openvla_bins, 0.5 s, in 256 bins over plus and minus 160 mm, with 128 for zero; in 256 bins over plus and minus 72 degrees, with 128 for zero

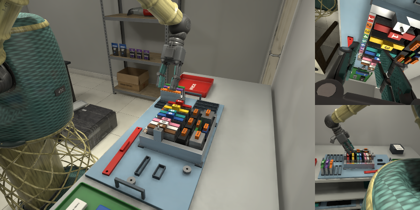R 37 -79 753, -21 98 5, 90 21 -37, 43. Base. Camera 1372, -1 -86 -51

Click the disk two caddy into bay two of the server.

142 88 202 128 128 128 97 128 128 128
